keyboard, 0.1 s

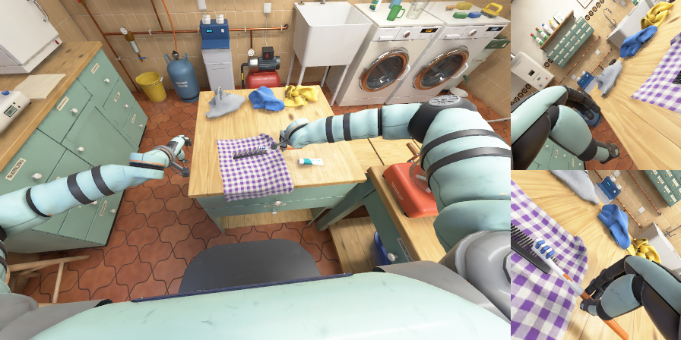R 118 554 459, 0 100 -1, -8 1 100, 6, tips 13 28 104, 18 47 105, 4 47 106. L -243 490 380, 3 94 34, -6 34 -94, 50, tips 13 -8 104, 18 -71 105, 3 -70 105. Base. Head -6 54. Camera 1423, 1 85 53, 100 -1 0

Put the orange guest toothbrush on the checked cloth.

R> a15 s3 q1 x6
